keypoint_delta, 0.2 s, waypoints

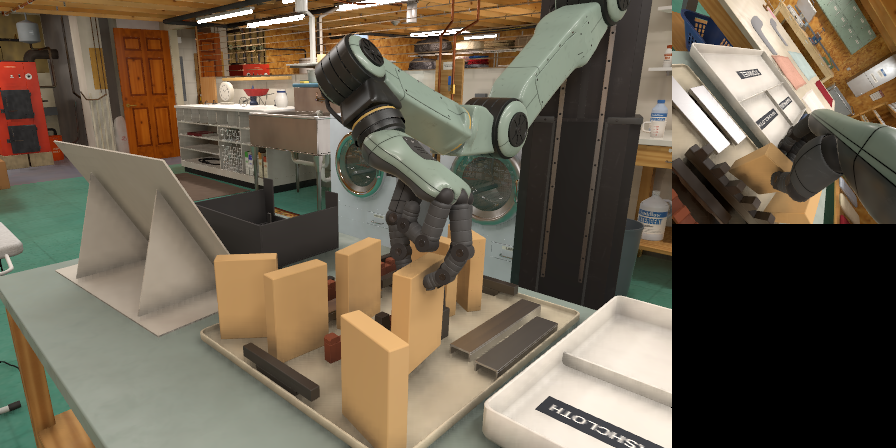R 98 219 546, -13 98 -16, 79 0 -61, 19, tips 20 37 148, 31 74 150, 9 75 150, -14 52 67. Base. Camera 370, 0 28 96, 100 2 0

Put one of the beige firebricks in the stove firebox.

R501491500512500492488500509t504531488i498484495m499485494r500500500 B500500500
